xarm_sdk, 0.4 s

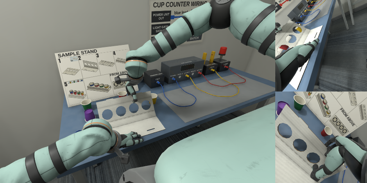R 536 29 97, -24 1 -97, 97 -5 -24, 35, tips 12 7 93, 12 73 95, 5 37 62. L 352 115 -4, -12 -5 -99, -69 72 5, 25, tips 47 -87 62, 22 -120 81, 4 -129 84. Base. Camera 53 185 444, 80 -31 -51, -38 -93 -4
right.set_servo_cartesian([535.9, 29.4, 96.7, -166.1, 0.2, 87.4])
right.set_gripper_position(369)
right.move_thumb(12.3, 7.1, 92.9)
right.move_index(12.3, 72.9, 94.5)
right.move_middle(5.3, 36.5, 62.3)
left.set_servo_cartesian([351.7, 115.3, -3.8, 177.3, -6.9, -135.9])
left.set_gripper_position(258)
left.move_thumb(46.6, -87.4, 62.5)
left.move_index(22.2, -120.3, 81.2)
left.move_middle(3.6, -128.7, 84.2)
base.move(0.0, 0.0, 0.0)

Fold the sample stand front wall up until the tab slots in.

right.set_servo_cartesian([516.9, 30.4, 112.0, -165.8, 0.2, 87.3])
right.set_gripper_position(428)
right.move_thumb(12.8, 2.8, 97.6)
right.move_index(13.7, 76.4, 100.7)
right.move_middle(5.4, 36.7, 61.8)
left.set_servo_cartesian([350.9, 116.2, -8.4, 175.5, -7.1, -135.6])
left.set_gripper_position(100)
left.move_thumb(46.7, -87.8, 62.7)
left.move_index(22.1, -120.3, 81.2)
left.move_middle(1.5, -120.5, 92.2)
